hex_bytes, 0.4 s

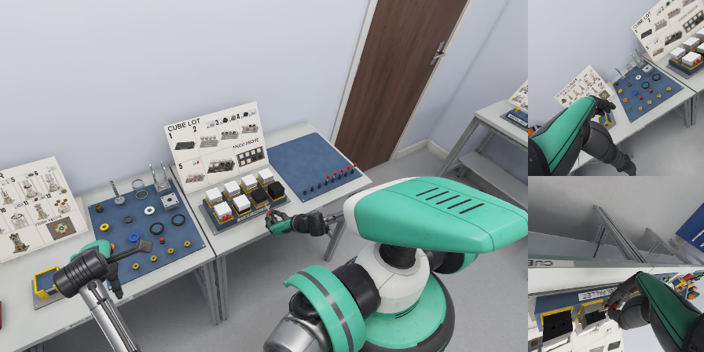R 87 929 687, -44 21 87, -51 74 -44, 2, tips 15 37 124, 24 52 125, 6 56 125, -10 43 56, -22 41 51. L -310 684 324, 0 100 -1, 51 -1 -86, 96, tips 15 12 123, 21 -106 124, 4 -106 125, -13 -107 122, -28 -104 102. Base. Camera 1017, 4 72 69, 100 -6 0

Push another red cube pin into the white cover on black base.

680A0C7DB8E0571623FFF800800800800800800800800800800800800800800800800800800800800800000800800800800800800800800800800800800800800800800800800
